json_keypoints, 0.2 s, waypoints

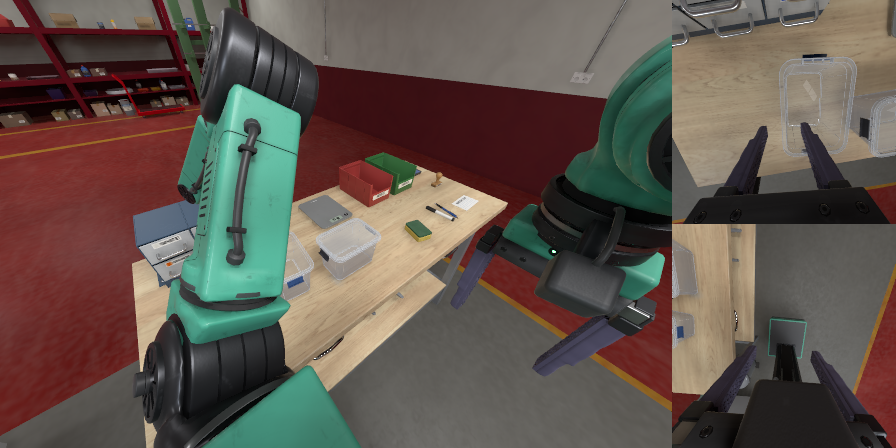R 326 60 372, 0 0 -100, 0 -100 0, 80. L 196 550 182, 5 -1 -100, 100 -7 5, 48. Camera 105 71 621, 47 62 -63, 80 -61 0
{"right": {"points": [325.8, 60.3, 491.7, 325.6, 110.1, 371.6, 325.6, 10.1, 371.8]}, "left": {"points": [189.9, 550.6, 301.8, 229.8, 547.6, 183.6, 162.0, 552.3, 180.2]}}

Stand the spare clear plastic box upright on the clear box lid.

{"right": {"points": [325.9, 60.0, 491.8, 325.8, 109.9, 371.7, 325.7, 9.9, 371.8]}, "left": {"points": [190.5, 551.4, 295.7, 230.1, 546.8, 177.5, 162.6, 553.9, 174.2]}}
